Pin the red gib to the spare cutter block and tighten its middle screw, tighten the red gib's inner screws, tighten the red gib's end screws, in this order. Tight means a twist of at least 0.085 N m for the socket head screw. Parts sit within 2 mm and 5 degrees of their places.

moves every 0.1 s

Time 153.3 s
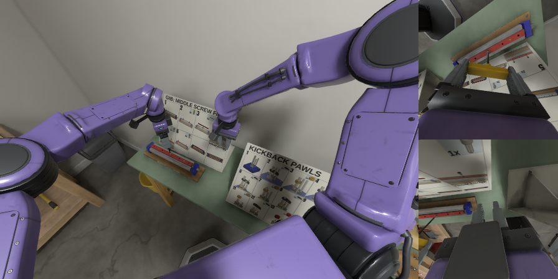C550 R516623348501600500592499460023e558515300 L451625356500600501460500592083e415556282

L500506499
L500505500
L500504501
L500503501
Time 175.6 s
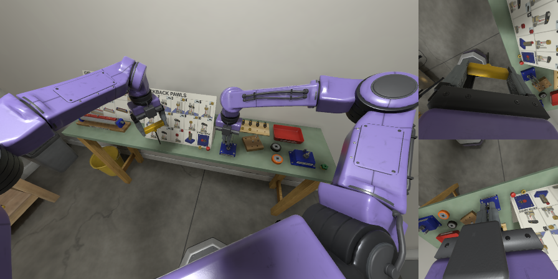C550 R517624353499600500405499530008e589544316 L443603353500600500574500567083e412545276

R500500500500500500500
hold
hold
B502500502
B508500507
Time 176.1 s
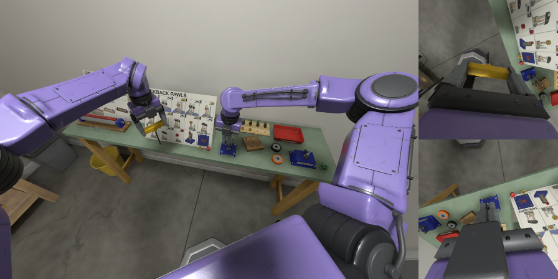C550 R517624353499600500405499530008e588544316 L443603353500600500574500567083e412545276

B517500516
B526501525
B535501533
R496502503 L496502503 B543501539
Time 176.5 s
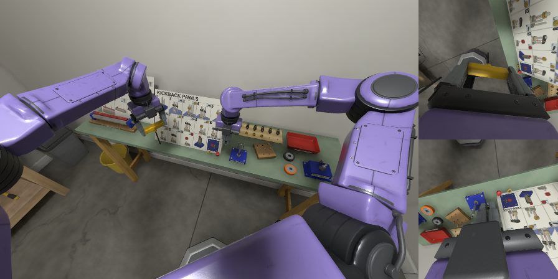C550 R517623354499600500405499530008e590544313 L443603353500600500574500567083e413545276

B550502546
L498500500 B556503553
B561503557
B565504559
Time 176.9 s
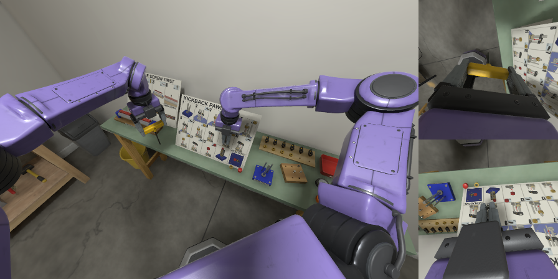C550 R517624354499600500405499530008e591544311 L443603352500600500574500567083e414545275

R498500501 B568504563
B570504564
B570504564
R499499499 B569504565
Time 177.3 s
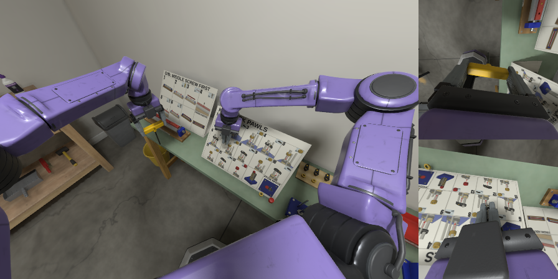C550 R517624353499600499405499530008e591544310 L443603352500600500574500567083e414545274

B567504563
B564504559
B560504555
B555503549
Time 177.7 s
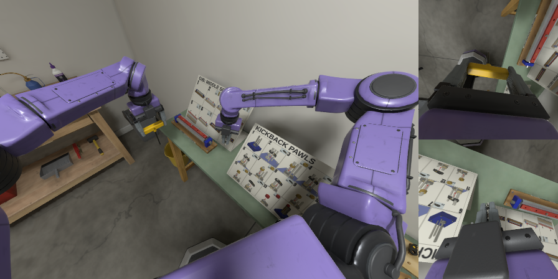C550 R517624353499600499405499530008e588544316 L443603352500600500574500567083e412545275

B548502543
B541502537
R502499497 B533502531
B524501521
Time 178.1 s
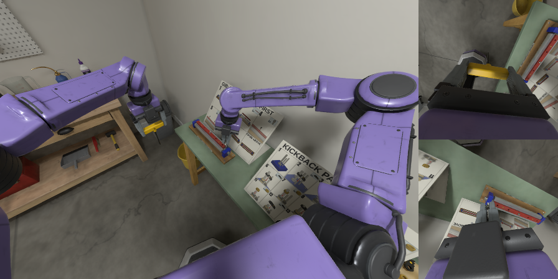C550 R517624353499600499405499530008e590544314 L443603352500600500574500567083e413545275

L501499498 B515501512
R503498497 L504498498
L504498498
hold
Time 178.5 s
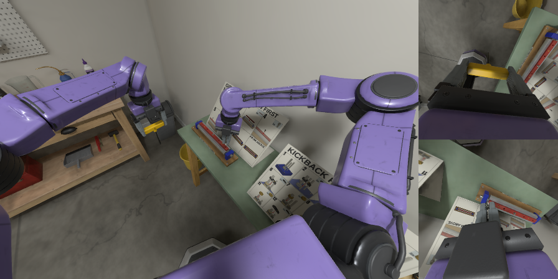C550 R517624353499600500405499530008e588544316 L443603353500600500574500567083e412545276

hold
hold
hold
hold
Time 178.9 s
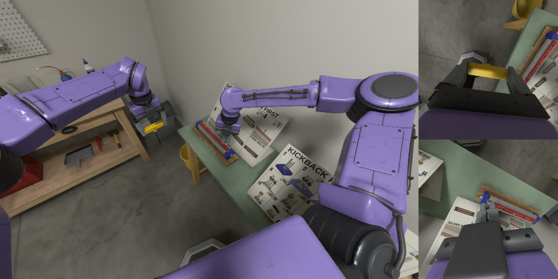C550 R517624353499600500405499530008e589544316 L443603353500600500574500567083e412545276

hold
hold
R499503504500494500500 B500500500
R497507510500486500500
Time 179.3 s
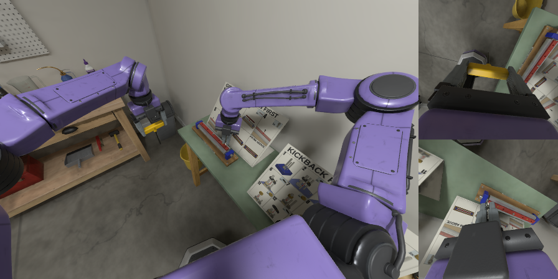C550 R517624354499600500403499526008e588544317 L443603353500600500574500567083e412545277

R496513519500475500500
R495518526500466500500
R495521531500459501500
R495522534501456501500
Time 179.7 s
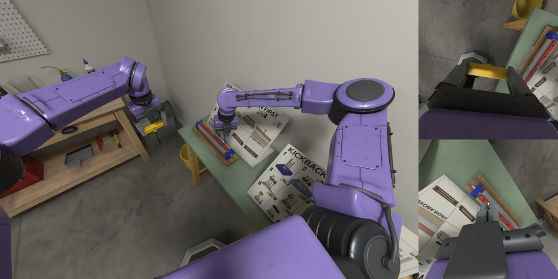C550 R516631364499600498402499482008e584550321 L443603353500600500574500567083e412545276

R494522534501454501500e485527515
R494522534501455501500
R494521532501458501500
R495519529501464501500
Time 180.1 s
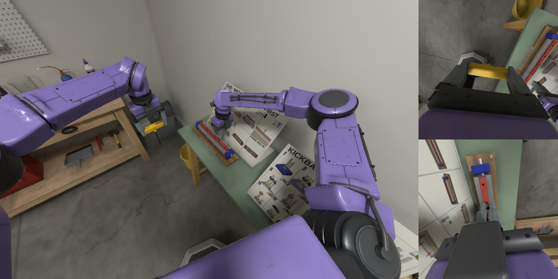C550 R514638375500600498423498437008e577559326 L443603353500600500574500567083e412545276

R496518519501475500500
R498518509501487500500
R499513502501495500500
hold
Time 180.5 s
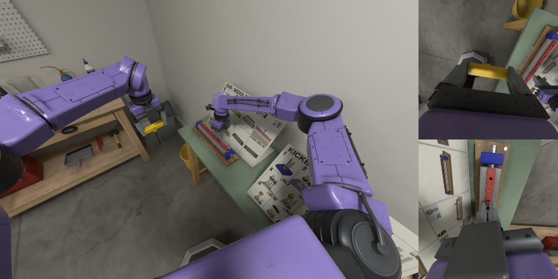C550 R513645380500600499440499420008e573564328 L443603353500600500574500567083e412545276

hold
hold
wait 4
R500503499
R500506499
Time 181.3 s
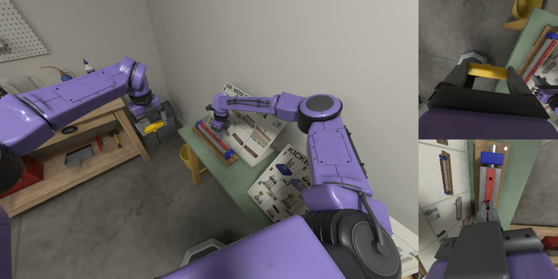C550 R513645379500600499440499420008e573564328 L443603353500600500574500567083e412545276

R500508499
R500507500
R500505500
R500504500
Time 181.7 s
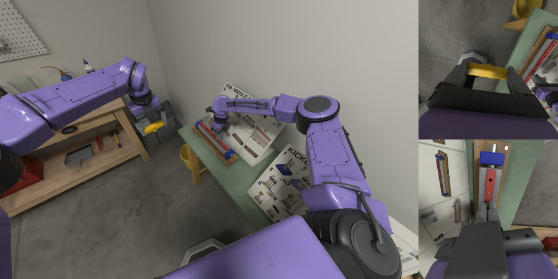C550 R513648379500600499440499420008e573565329 L443603353500600500574500567083e412545276

R500503499
R500504499
R500504500
R500504500
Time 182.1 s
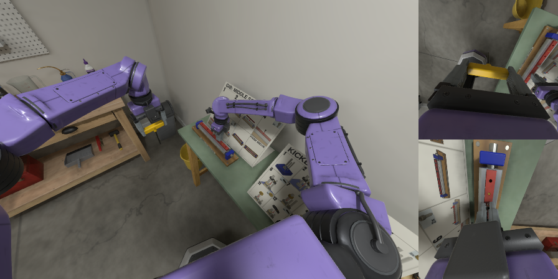C550 R513649379500600499440499420008e573566329 L443603353500600500574500567083e412545276

hold
R500501499
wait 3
R500501500
R500503500
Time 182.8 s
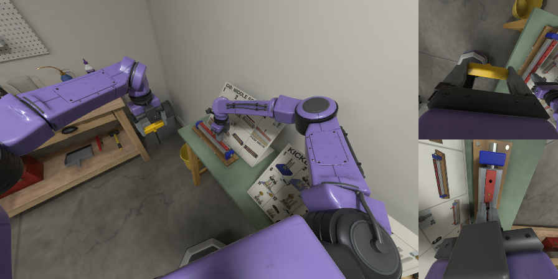C550 R513650379500600499440499420008e572566329 L443603353500600500574500567083e412545276

R500505501
R500505501
hold
R500502500500504500500
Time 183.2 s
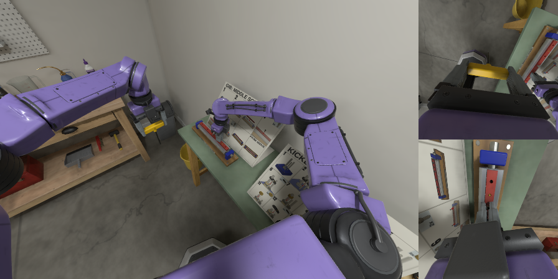C550 R513651380500600499440499420008e572567329 L443603353500600500574500567083e412545276

R500502499500525500500e500499500
R500502499500548500500
R500502499500564500500
R499502499500569500500e493489500
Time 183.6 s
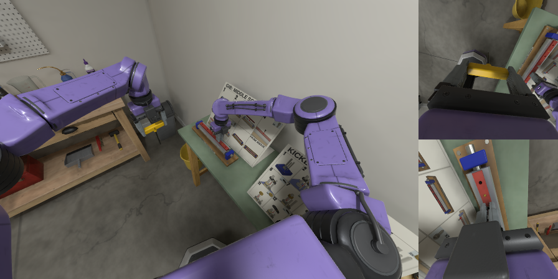C550 R513651380499600499409499459008e571565329 L443603353500600500574500567083e412545276

R500502499500569500500
R500502499499569500500
R499502499499569500500e490489500
R499502499499570499500
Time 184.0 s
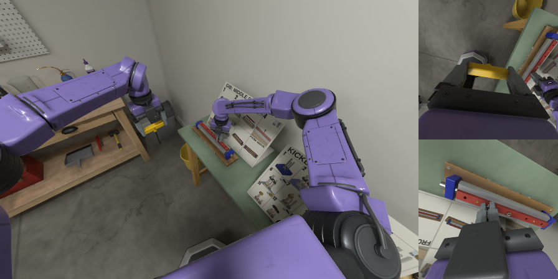C550 R512651380498600500406499535008e568560329 L443603353500600500574500567083e412545276

R499502499500570499500
R500502499500570500500
R500502499500570500500e487487499
R500502499499569500500
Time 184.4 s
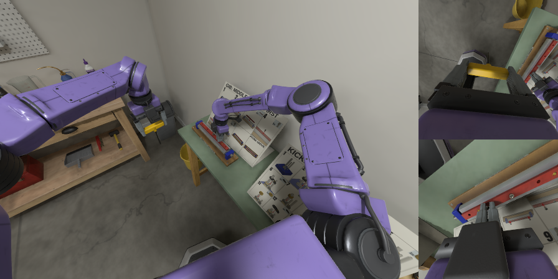C550 R512651381499600501480499598008e563554328 L443603353500600500574500567083e412545277

R499502499499569500500
R499502499499569500500
R499502499499570499500e480489497
R499502499499570499500
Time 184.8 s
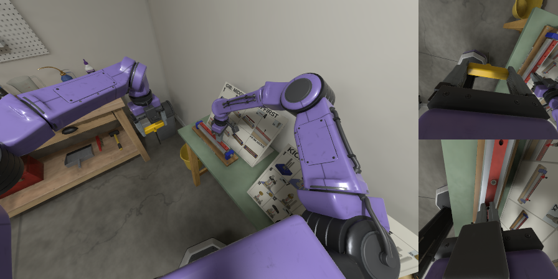C550 R513652381500600501563499577008e557549327 L443603353500600500574500567083e412545277

R500502499499570500500
R500502500500569500500
R500502500500569500500
R500502500500569499500e477493495
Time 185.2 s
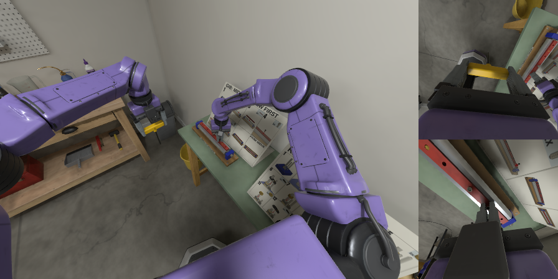C550 R513651381500600500600500499008e549545325 L443603353500600500574500567083e412545277

R500502500500570499500
R500502500500570499500
R500502500500570500500
R500502500500569500500
